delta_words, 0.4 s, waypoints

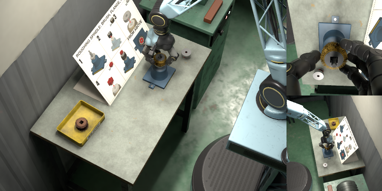R 65 1523 1152, 0 100 0, -88 0 48, 55, tips 0 -41 175, 30 20 177, 0 38 178, -30 23 178. Camera 1656, 0 85 53, 100 0 0

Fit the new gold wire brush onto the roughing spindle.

R down 2 tipaway 0 open 12t500493500i500512500m500508500r500511500
